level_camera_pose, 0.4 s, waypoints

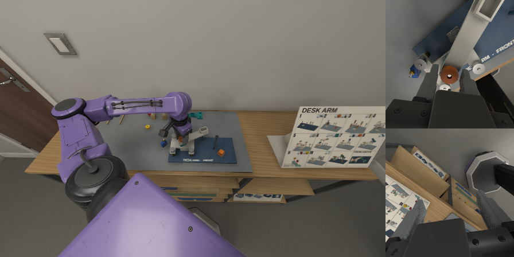R 468 312 21, 0 100 0, -64 0 -77, 94. L -51 499 337, 0 100 0, 66 0 -75, 41. Base. Head 34 52. Camera 614, 0 78 62, 100 0 0
R617578255500600500436500423094 L487625334500600500566500425041 B500500500 E500500

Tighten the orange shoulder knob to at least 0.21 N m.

L487625334500600500598500478001
